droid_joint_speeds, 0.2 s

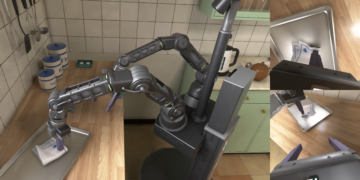R joints -55 53 3 74 12 38 -41, 374 407 101, 1 62 -79, 100 -3 -1, 110. L joints 70 20 18 76 -23 64 -140, 326 699 38, 1 11 -99, -100 4 -1, 0. Torso joints 526. Camera -315 967 824, 52 -63 -58, -75 -66 5

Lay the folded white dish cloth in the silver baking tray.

[0.00, 0.00, 0.00, 0.00, 0.00, 0.00, 0.00, 0.00, 0.00, 0.02, -0.01, 0.07, -0.01, -0.09, 0.02, 0.99, 0.000]
